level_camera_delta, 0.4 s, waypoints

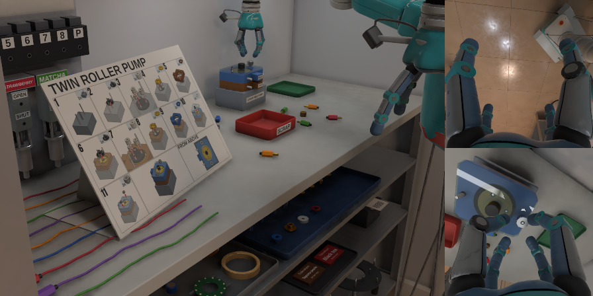R 91 319 1624, 0 100 0, 83 0 56, 36, tips 0 -26 124, 25 0 124, 0 24 123, -27 0 124. L 274 218 630, 0 100 0, -19 0 98, 126, tips 0 73 123, 73 0 123, 0 -73 123, -73 0 123. Base. Camera 484, 0 37 93, 100 -1 0

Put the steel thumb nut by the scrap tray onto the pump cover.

R473495430500422499499t500501500i499500500m500499500r502500499 L500500500 B500500500
